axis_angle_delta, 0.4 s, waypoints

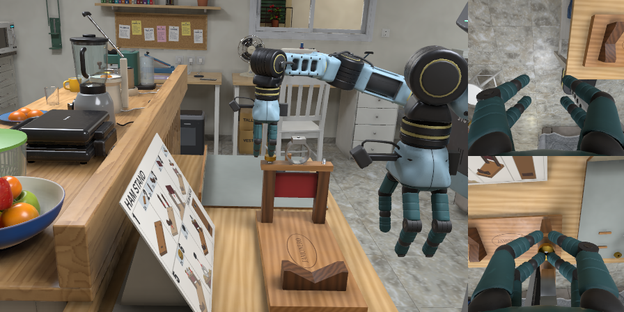R 565 -59 228, 0 0 -100, -1 -100 0, 6, tips 19 -11 131, 19 11 131, -19 9 130, -19 -8 130. L 400 469 281, 0 0 -100, 2 -100 0, 46, tips 19 31 131, 19 -31 131, -19 -31 131, -19 31 131. Base. Camera 646 1018 573, -1 -95 -32, -100 0 3

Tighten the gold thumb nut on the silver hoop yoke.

right position: -0.7 -1.6 -0.1; rotation: 0.00 0.00 -1.00 57.3; gripper: 0.6; thumb: 0.0 0.0 0.0; index: 0.0 0.0 0.0; middle: 0.0 0.6 0.3; ring: 0.0 -0.7 0.3
left position: 0.0 0.0 0.0; gripper: 4.6; thumb: 0.0 0.0 0.0; index: 0.0 0.0 0.0; middle: 0.0 0.0 0.0
base: 0.0 0.0 0.0
